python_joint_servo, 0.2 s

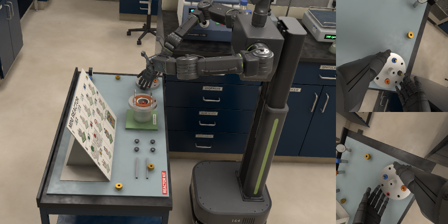R joints 75 68 -102 116 52 -33 170, 513 -198 97, 48 81 -33, 22 -48 -85, 28, tips 46 87 62, 23 120 82, 3 136 74, -17 129 71, -33 103 72. L joints 84 5 -111 72 104 -31 119, 522 -178 96, -23 -91 -34, -48 -19 86, 28, tips 46 -87 62, 23 -120 81, 3 -135 77, -17 -127 74, -33 -104 71. Torso joints 730. Base. Camera 595 1681 1146, -8 -82 -57, -100 4 8
right.servo_j([1.303, 1.184, -1.783, 2.027, 0.901, -0.580, 2.974])
right.gripper.move(0.028)
right.move_thumb(0.046, 0.087, 0.062)
right.move_index(0.023, 0.120, 0.082)
right.move_middle(0.003, 0.136, 0.074)
right.move_ring(-0.017, 0.129, 0.071)
right.move_little(-0.033, 0.103, 0.072)
left.servo_j([1.459, 0.084, -1.931, 1.258, 1.823, -0.536, 2.076])
left.gripper.move(0.028)
left.move_thumb(0.046, -0.087, 0.062)
left.move_index(0.023, -0.120, 0.081)
left.move_middle(0.003, -0.135, 0.077)
left.move_ring(-0.017, -0.127, 0.074)
left.move_little(-0.033, -0.104, 0.071)
torso.move(0.730)
base.move(0.000, 0.000, 0.000)

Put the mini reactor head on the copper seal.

right.servo_j([1.320, 1.196, -1.791, 2.013, 1.012, -0.496, 2.836])
right.gripper.move(0.013)
right.move_middle(0.001, 0.118, 0.095)
right.move_ring(-0.013, 0.109, 0.093)
right.move_little(-0.034, 0.102, 0.072)
left.servo_j([1.467, 0.095, -1.937, 1.310, 1.805, -0.471, 2.150])
left.gripper.move(0.013)
left.move_middle(0.004, -0.113, 0.099)
left.move_ring(-0.012, -0.108, 0.094)
left.move_little(-0.033, -0.103, 0.071)
